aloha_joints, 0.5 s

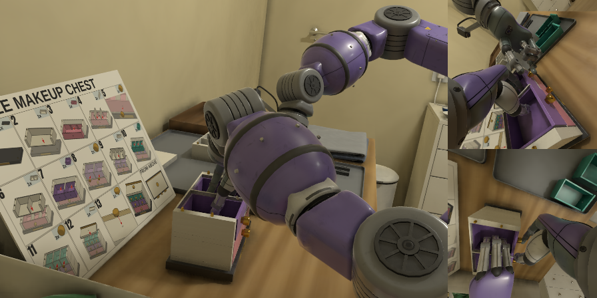R joints 141 33 -123 99 125 -39 155, 544 3 107, 24 90 -38, -23 -33 -92, 15, tips 15 25 124, 15 68 126, 6 43 74, -10 41 65. L joints 94 28 -52 84 80 -72 -53, 599 41 86, 27 -2 -96, 1 100 -2, 30, tips 14 -25 125, 21 -70 125, 4 -69 125, -13 -70 122. Torso joints 333. Base. Camera 419 728 426, 24 -92 -32, -95 -28 9
[1.642, 0.492, -0.902, 1.469, 1.402, -1.261, -0.920, 0.31, 0.014, -0.025, 0.125, 0.021, -0.070, 0.125, 0.004, -0.069, 0.125, -0.013, -0.070, 0.122, 2.469, 0.578, -2.151, 1.726, 2.174, -0.682, 2.699, 0.16, 0.015, 0.025, 0.124, 0.015, 0.068, 0.126, 0.006, 0.043, 0.074, -0.010, 0.041, 0.065, 0.333, 0.000, 0.000, 0.000]

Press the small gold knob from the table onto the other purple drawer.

[1.635, 0.485, -0.917, 1.445, 1.393, -1.265, -0.937, 0.33, 0.015, -0.024, 0.125, 0.023, -0.071, 0.126, 0.004, -0.069, 0.125, -0.013, -0.070, 0.122, 2.470, 0.577, -2.151, 1.726, 2.160, -0.660, 2.705, 0.00, 0.015, 0.026, 0.124, 0.018, 0.056, 0.123, 0.006, 0.043, 0.074, -0.010, 0.041, 0.065, 0.332, 0.000, 0.000, 0.000]
